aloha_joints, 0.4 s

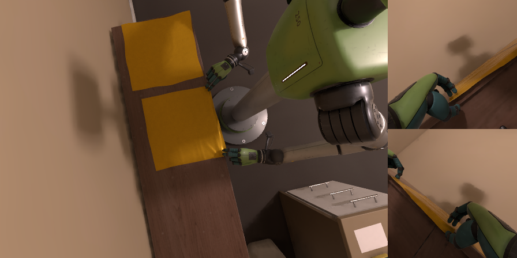R joints 29 47 -112 113 -87 -68 120, 306 -56 4, 66 43 -62, 51 35 79, 18, tips 15 31 124, 24 65 125, 6 65 125, -10 40 66, -21 39 59. L joints -53 12 10 113 -17 29 29, 282 274 4, 76 -14 -63, -62 13 -77, 26, tips 15 -26 124, 24 -67 126, 6 -67 125, -10 -40 66, -21 -40 59. Camera 427 224 885, -1 -10 -100, -99 17 -1
[-0.919, 0.203, 0.175, 1.979, -0.288, 0.512, 0.503, 0.27, 0.015, -0.026, 0.124, 0.024, -0.067, 0.126, 0.006, -0.067, 0.125, -0.010, -0.040, 0.066, -0.021, -0.040, 0.059, 0.515, 0.816, -1.957, 1.976, -1.520, -1.181, 2.089, 0.19, 0.015, 0.031, 0.124, 0.024, 0.065, 0.125, 0.006, 0.065, 0.125, -0.010, 0.040, 0.066, -0.021, 0.039, 0.059]

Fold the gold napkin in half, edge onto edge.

[-0.919, 0.203, 0.175, 1.979, -0.288, 0.513, 0.503, 0.12, 0.015, -0.033, 0.124, 0.024, -0.057, 0.126, 0.006, -0.060, 0.125, -0.010, -0.041, 0.066, -0.021, -0.039, 0.058, 0.504, 0.813, -1.960, 1.957, -1.535, -1.188, 2.104, 0.30, 0.015, 0.025, 0.124, 0.024, 0.068, 0.125, 0.006, 0.069, 0.125, -0.010, 0.041, 0.066, -0.021, 0.039, 0.059]
